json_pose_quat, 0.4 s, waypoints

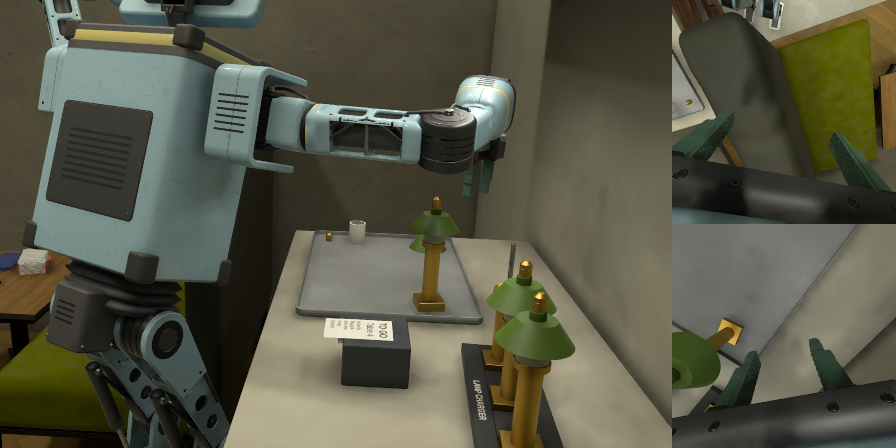R 431 -525 1053, -1 6 -100, 98 -18 -2, 57. L 353 249 1212, 0 0 -100, 0 100 0, 110. Base. Camera -956 -1034 1382, 81 51 -28, 54 -84 4
{"right": {"position": [0.431, -0.525, 1.053], "rotation": [0.025, -0.767, -0.641, -0.017], "gripper": 0.057}, "left": {"position": [0.353, 0.249, 1.212], "rotation": [0.000, 0.000, -1.000, 0.000], "gripper": 0.110}, "base": [0.000, 0.000, 0.000]}

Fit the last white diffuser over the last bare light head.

{"right": {"position": [0.496, -0.400, 1.012], "rotation": [0.073, -0.680, -0.728, -0.049]}, "left": {"position": [0.354, 0.249, 1.213]}}
